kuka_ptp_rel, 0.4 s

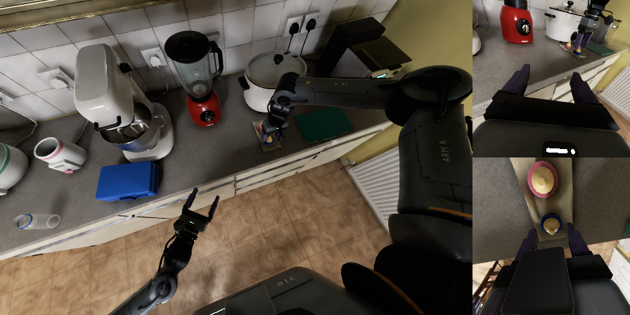R joints 97 43 -118 91 -66 4 140, 515 -296 52, 0 0 -100, -4 -100 0, 60. L joints -1 53 -69 128 34 -6 -160, 345 58 84, 76 -63 -14, -64 -77 0, 80. Torso joints 663. Base. Camera 214 -19 701, 36 -13 -92, -33 -94 0

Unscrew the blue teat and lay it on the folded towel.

R: PTP_REL {A1 7.61, A2 8.30, A3 2.09, A4 16.64, A5 -6.68, A6 -0.54, A7 7.24}
R: GRIP(94.0)
L: PTP_REL {A1 -0.03, A2 -0.18, A3 -0.06, A4 -0.66, A5 0.00, A6 0.48, A7 0.16}
L: GRIP(81.0)
SET_torso({t1 3.8})
